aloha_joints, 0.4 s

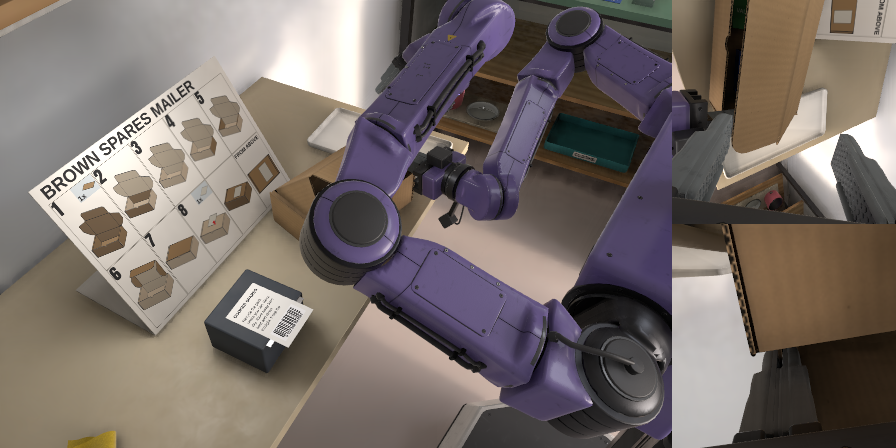R joints 97 32 58 129 -135 -127 163, 519 -113 109, 98 -15 -12, 15 99 -1, 2. L joints 111 17 100 102 -60 -115 23, 479 -38 278, 52 -9 -85, 84 -13 52, 78. Torso joints 656. Base. Camera 112 608 794, 42 -54 -73, -80 -60 -2
[1.931, 0.305, 1.753, 1.772, -1.042, -2.010, 0.408, 0.83, 1.692, 0.567, 1.004, 2.248, -2.364, -2.215, 2.838, 0.02, 0.656, 0.000, 0.000, 0.000]

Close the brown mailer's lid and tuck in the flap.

[1.877, 0.136, 1.714, 1.355, -0.749, -2.122, 0.248, 0.75, 1.692, 0.567, 1.004, 2.248, -2.366, -2.214, 2.840, 0.00, 0.657, 0.000, 0.000, 0.000]
